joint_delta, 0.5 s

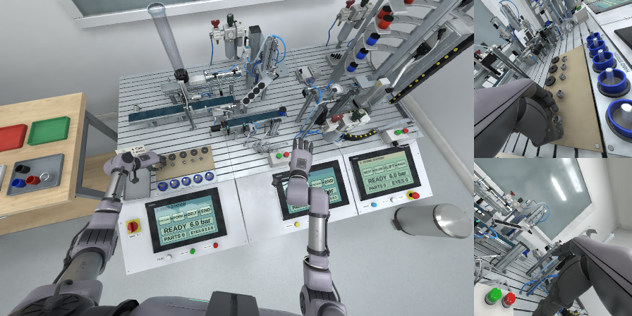R joints -9 6 115 164 35 -167, 523 -217 211, 56 -21 -80, 82 -2 57, 96, tips 15 -12 123, 26 105 124, 5 106 125, -16 106 122, -40 102 103. L joints 7 33 69 68 -59 -65, 452 451 28, 2 -2 -100, -76 65 -3, 26, tips 15 -26 124, 22 -68 125, 5 -68 125, -11 -40 66, -27 -37 59. Torso joints 599. Base. Camera 216 6 886, 36 4 -93, 11 -99 0

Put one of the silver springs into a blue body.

R500500500501500500500 L503497493499502494485t500494500i500507500m500509500r500500500l500500499 B500500500
